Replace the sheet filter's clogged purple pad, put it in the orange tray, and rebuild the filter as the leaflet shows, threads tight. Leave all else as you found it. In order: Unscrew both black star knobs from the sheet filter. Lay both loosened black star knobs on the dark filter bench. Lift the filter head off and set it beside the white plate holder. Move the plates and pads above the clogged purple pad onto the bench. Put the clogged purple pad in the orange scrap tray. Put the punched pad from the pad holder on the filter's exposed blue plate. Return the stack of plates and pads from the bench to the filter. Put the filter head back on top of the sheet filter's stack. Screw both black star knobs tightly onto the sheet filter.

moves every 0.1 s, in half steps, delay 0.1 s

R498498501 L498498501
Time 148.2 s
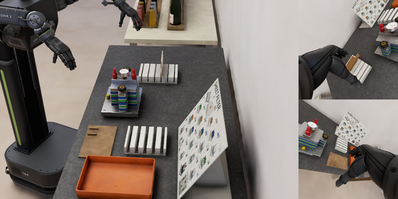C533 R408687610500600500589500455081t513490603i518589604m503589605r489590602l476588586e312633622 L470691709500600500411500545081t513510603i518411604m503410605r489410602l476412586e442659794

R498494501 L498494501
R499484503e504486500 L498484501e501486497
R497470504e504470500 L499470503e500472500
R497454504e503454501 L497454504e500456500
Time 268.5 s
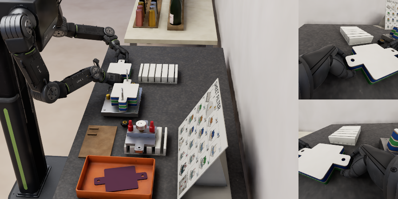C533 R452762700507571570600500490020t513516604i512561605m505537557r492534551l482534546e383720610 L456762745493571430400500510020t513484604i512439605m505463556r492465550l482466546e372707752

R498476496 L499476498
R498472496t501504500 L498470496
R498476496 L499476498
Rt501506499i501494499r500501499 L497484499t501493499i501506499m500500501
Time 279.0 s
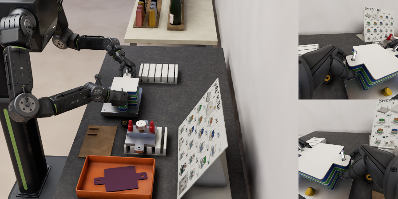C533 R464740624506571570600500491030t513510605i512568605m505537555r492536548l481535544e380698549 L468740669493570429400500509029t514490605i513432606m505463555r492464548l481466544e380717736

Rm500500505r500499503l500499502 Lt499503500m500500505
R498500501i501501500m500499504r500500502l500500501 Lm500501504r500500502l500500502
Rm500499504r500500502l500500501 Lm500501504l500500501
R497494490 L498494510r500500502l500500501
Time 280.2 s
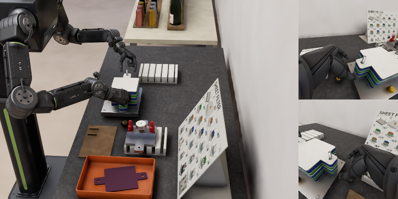C533 R464734611501586552600496504035t513506605i513572605m505536562r492534556l482533549e383686539 L469733679494573432400500508035t513494605i513428606m505464562r492466556l482467550e381713743

R501472466457476495500 L500472522504502498500
R502472465459476494500 L500474522505502497500e504494512
R504474464459474494500 L499474521e505494511
R508476462462472492500 L498476519504500500500
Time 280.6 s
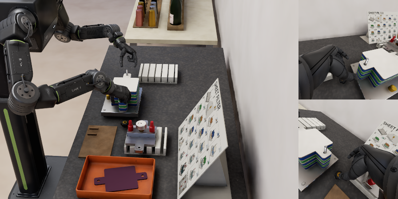C533 R464729604498596529598496519035t513506605i513572605m505536562r492534556l482533550e386680537 L469729682495575434400500509035t513494605i513428606m505464562r492466556l482468550e382712746

R509480461465468493500 L500478518
R513484460470464493500 L499480516504500500500
R517488460475460495500 L498484514
R520492460481456494500 L499486512
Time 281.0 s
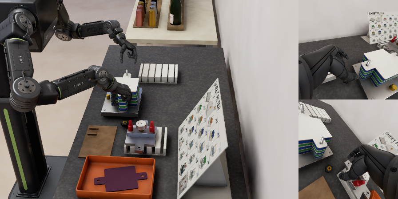C533 R466727597499600509592498538035t513506605i513572605m505536562r492534556l482533550e389675535 L469725685494576435400500509035t513494605i513428606m505464562r492466556l482468550e382711747

R523496461487454496500 L499490507
R526500464491452496500 L498494505
R527502466496452497500
R528504468499452498500 L499498503
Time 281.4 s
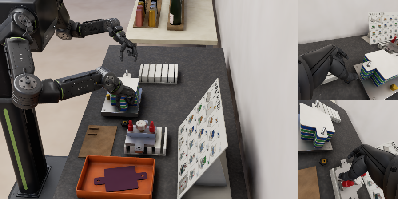C533 R471726590500600501579500562035t513506605i513572605m505536562r492534556l482533550e391672534 L469724687495577436400500509035t513494605i513428606m505464562r492466556l482468550e383710749

R528504468499452498500 L498498501
R531504468499450498500
R531506468499450498500
R531504468500450500500
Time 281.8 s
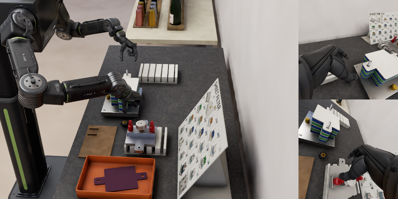C533 R476727584500600500558500582035t513506605i513572605m505536562r492534556l482533550e396672536 L469724687495577436400500509035t513494605i513428606m505464562r492466556l482468550e383710749

R530506467500452500500
R530506467499452498500
R530506467499452498500
R527504470499456498500e558494535
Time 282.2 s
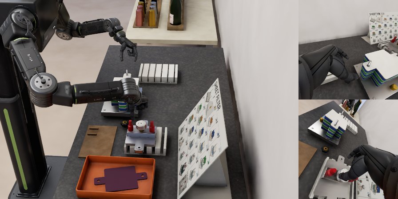C533 R481729578500600501533499595035t513506605i513572605m505536562r492534556l482533550e403675541 L469724687495577436400500509035t513494605i513428606m505464562r492466556l482468550e383710749

R523504475500462500500e557484532
R515502481499472498500e543482523
hold
R501498497497494499500
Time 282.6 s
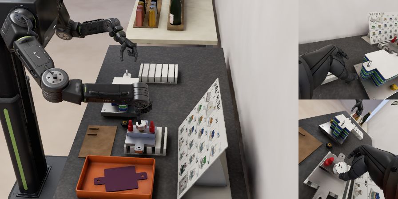C533 R485730574500600501512499599035t513506605i513572605m505536562r492534556l482533550e412674546 L469724687495577436400500509035t513494605i513428606m505464562r492466556l482468550e383710749

hold
hold
hold
hold
Rt500498500i500503500m500500503r500500501
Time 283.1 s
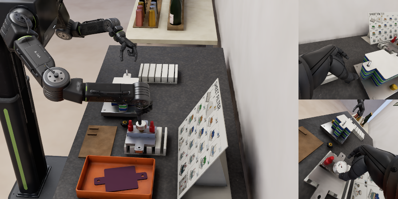C533 R485730574500600500510500599035t513506605i513572605m505536562r492534556l482533550e413673547 L469724687494576436400500509035t513494605i513428606m505464562r492466556l482468550e382710749

Rt500493501i502508501m499503518r500498510l501498505
Rt500487500i503511501m498520536r499507531l501500522
Rt500486499i504513499m498546538r497538545l497520539
Rt500490498i503509498m499545524r498552535l493550532
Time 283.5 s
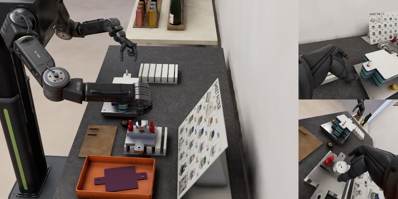C533 R485730574500600500510500599055t512497605i515582606m504545591r491534577l484530564e413673547 L469724687494576436400500509035t513494605i513428606m505464562r492466556l482468550e382710749

Rm500533507r499544515l493551515
Rm500516499r500525500l497535497
Rm500507499r500512498l500513495
R497500499t500502501i500497501m500497500r500500499l501497501
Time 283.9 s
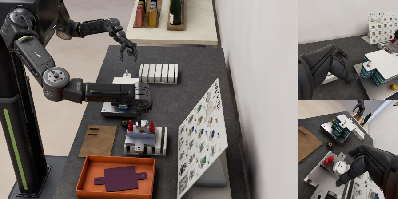C533 R486730574500600500510500599081t512490603i517588605m503588605r490586603l476584588e413673547 L469724687494576436400500509035t513494605i513428606m505464562r492466556l482468550e382710749

R497512499t500508501i500492501m500489500r500491499l500495502
R497528499t500511501i500488501m500488500r500489500l500495502e510500506
R497540499t500511501m500495500r500495500l500498501
R499548498m500496500r500495500
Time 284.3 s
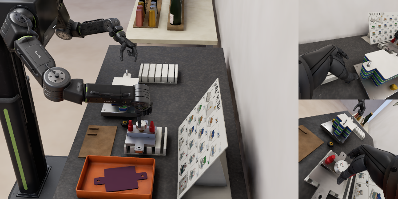C533 R485733574500600500510500599068t512497604i517577607m503578605r490579602l477576591e414673547 L469724687494576436400500509035t513494605i513428606m505464562r492466556l482468550e382710749

R498558501t500504499i500501499r500497500
R498566501t500497499i500502499m500499500
R498562501t500504501i500495500m500496500
R498552501t500500499i500499500m500499500
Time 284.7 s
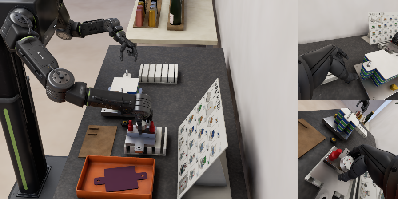C533 R486743573500600501510500599062t512502605i517576605m503576605r490576602l477576591e416676550 L469724687495576436400500509035t513494605i513428606m505464562r492466556l482468550e383710749

R498530501t500507500i500497500m500498500
R496514502t501520498i500491500m500495499
Rt500499500i500501500m500501500
hold
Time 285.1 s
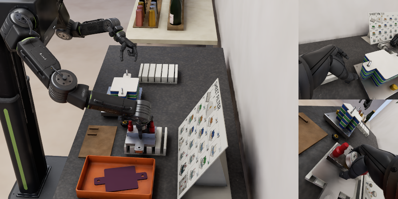C533 R486748573500600500510500599043t513514605i517569606m503571605r490575602l477576591e417679553 L469724687494576436400500509035t513494605i513428606m505464562r492466556l482468550e382710749

hold
Rt500495499
Rt502512499i500487499m500489500
Rt503524500i502492501m499493502
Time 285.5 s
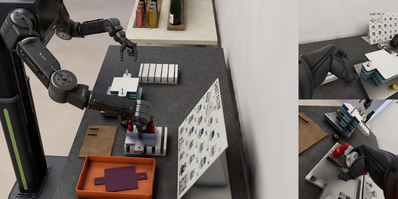C533 R485748573500600500511500599057t513505605i517574606m503574605r490575602l477576591e417679553 L469724687494576436400500509035t513494605i513428606m505464562r492466556l482468550e382710749

Rt503528497i502485499m500486497
Rt504529492i501486497m500486496
Rt504531489i500486497m501486496
Rt503531488i500486497m501487495
Ri500486497
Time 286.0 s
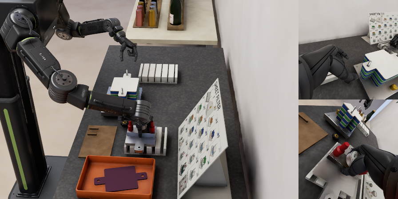C533 R486748573500600500510500599030t515521605i520564605m503564605r490575602l477576591e417679553 L469724687494576436400500509035t513494605i513428606m505464562r492466556l482468550e383710749

Rm500487495
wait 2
R498488501
R499480498
R499470498
R499460498
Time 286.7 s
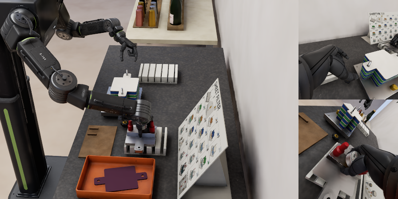C533 R486747573500600500510500599030t516521605i521564605m503564605r490575602l477576591e417679553 L470724687494576436400500509035t513494605i513428606m505464562r492466556l482468550e382710749

R498448501
R498430501
R498416501e493466474
R496404505e496458471
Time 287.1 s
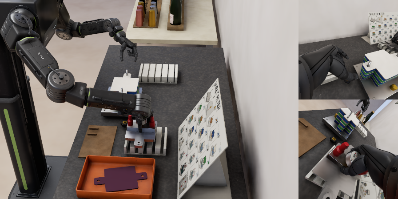C533 R486739573500600500510500599030t516521605i521564605m503564605r490575602l477576591e415676550 L469724686494577436400500509035t513494605i513428606m505464562r492466556l482468550e382710749

R489402523e493448468
R483404547e492450471
R476424575e492466480
R471446596e495484489
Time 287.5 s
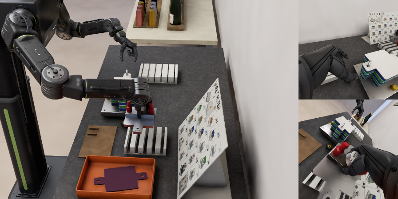C533 R485724577500600500511500599030t516521605i521564605m503564605r490575602l477576591e413669544 L469724686494577436400500509035t513494605i513428606m505464562r492466556l482468550e382710749

R468466609501498502500e500498500
R468474613e507500505
R468476613e514500511
R465476612502498499500e516506514
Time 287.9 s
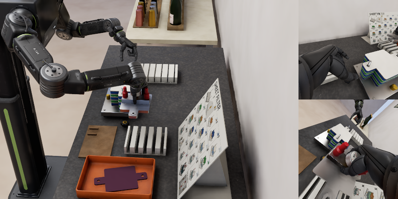C533 R480719594500600499510501600030t516521605i521564605m503564605r490575602l477576591e412667543 L469724687494576436400500509035t513494605i513428606m505464562r492466556l482468550e382710749

R465476612
R466478614
R466478614
R468480613
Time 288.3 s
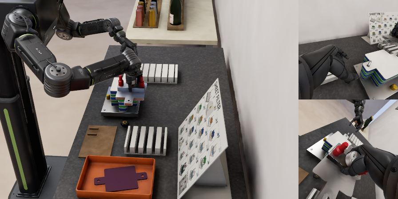C533 R475717613500600499509501600030t516521605i521564605m503564605r490575602l477576591e415668546 L469724687494577436400500509035t513494605i513428606m505464562r492466556l482468550e382710749

R468484604
R471488596
R472494582
R476500571e526508534
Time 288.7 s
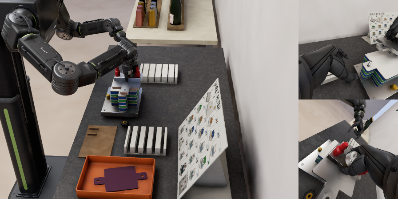C533 R471716629500600499509500600030t516521605i521564605m503564605r490575602l477576591e421670551 L469724687494576436400500509035t513494605i513428606m505464562r492466556l482468550e382710749

R479504560e523508531
R483504554e522506529
R483504547e518508527
R485502541e515508526
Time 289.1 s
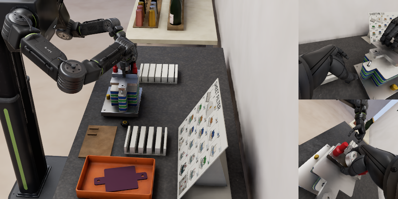C533 R467717641500600500509500600030t516521605i521564605m503564605r490575602l477576591e425671557 L469724687494576436400500509035t513494605i513428606m505464562r492466556l482468550e382710749

R490500528e511504517
Re508500512
hold
R497492499
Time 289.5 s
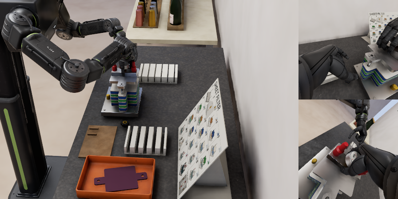C533 R466718646500600500509500600030t516521605i521564605m503564605r490575602l477576591e427672560 L469724687494576436400500509035t513494605i513428606m505464562r492466556l482468550e382710749

hold
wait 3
R496492497
hold
hold
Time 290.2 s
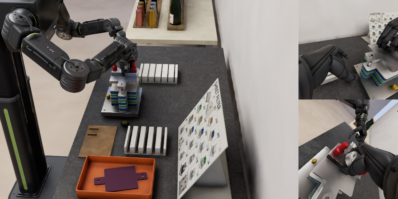C533 R466718646500600500509500600030t516521605i521564605m503564605r490575602l477576591e427672560 L469724687494576436400500509035t513494605i513428606m505464562r492466556l482468550e382710749

hold
R495498498499496503500
R495502498499494503500
R495504498499494503500
R497504499498496501500
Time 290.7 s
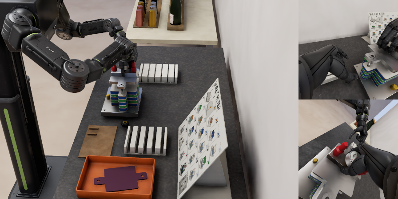C533 R466719645499600500508500600030t516521605i521564605m503564605r490575602l477576591e427672560 L469724687494576436400500509035t513494605i513428606m505464562r492466556l482468550e382710749

R497504499
R496504500
R496504500
R496502502
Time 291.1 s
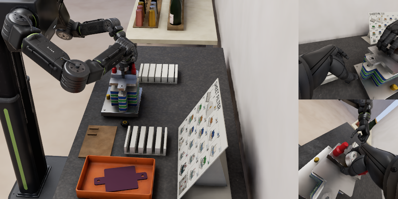C533 R466721645498600499506501600030t516521605i521564605m503564605r490575602l477576591e427673561 L469724687494576436400500509035t513494605i513428606m505464562r492466556l482468550e382710749

R498500501
hold
hold
hold
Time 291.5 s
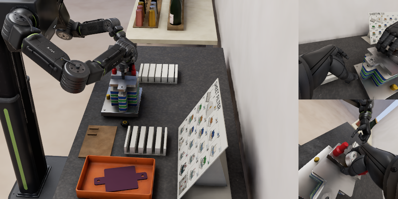C533 R466722645498600499506501600030t516521605i521564605m503564605r490575602l477576591e427674561 L469724687494576436400500509035t513494605i513428606m505464562r492466556l482468550e382710749

hold
R498494501499500498500
R498496501
R496498502
R496500502
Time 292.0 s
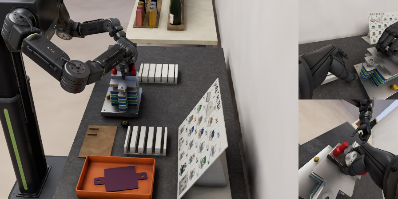C533 R466722645499600498506502600030t516521605i521564605m503564605r490575602l477576591e427674561 L469724687494576436400500509035t513494605i513428606m505464562r492466556l482468550e382710749

R496500500
R497502499
R497502499
hold
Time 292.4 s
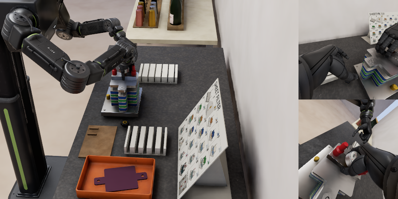C533 R466724646499600498506502600030t516521605i521564605m503564605r490575602l477576591e427675561 L469724687494576436400500509035t513494605i513428606m505464562r492466556l482468550e382710749

hold
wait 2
R496492497
R497492495500502500500
R497496495
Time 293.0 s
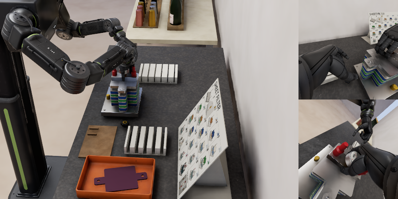C533 R466725646499600498506502600030t516521605i521564605m503564605r490575602l477576591e427675561 L469724687494576436400500509035t513494605i513428606m505464562r492466556l482468550e382710749

R498500496
R497502499
R498502501
R498504501
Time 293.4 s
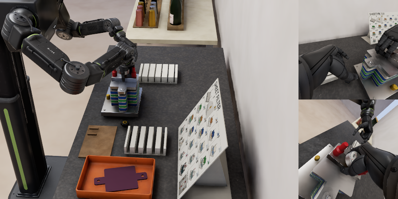C533 R466725645499600498507502600030t516521605i521564605m503564605r490575602l477576591e426675561 L469724687494576436400500509035t513494605i513428606m505464562r492466556l482468550e382710749

R497506499
R497508499
R497506499
R497502499
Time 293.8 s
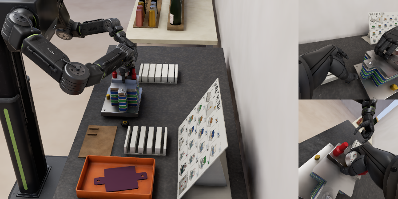C533 R466727645499600498506502600030t516521605i521564605m503564605r490575602l477576591e426676562 L469724687494576436400500509035t513494605i513428606m505464562r492466556l482468550e382710749

hold
R497498499
hold
hold
R497502499t501516496i499493499m500493498
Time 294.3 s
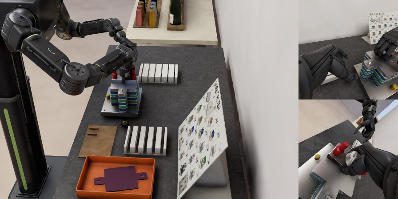C533 R466728645499600498506502600030t516521605i521564605m503564604r490575602l477576591e426677562 L469724687494576436400500509035t513494605i513428606m505464562r492466556l482468550e382710749

R497498499t499500500i500499500m500500501
R497480499t500499500i500501500m500501500r500501500l500501500
R497456499t500499500i500502500m500502500r500502500l500502499
R497422495t500499500i500502500r500503500l500503499 L499498498502500499500
R496402488500502500500t500498500i500503500m500502500r500504500l500504499e508454480 L499500498506502499500
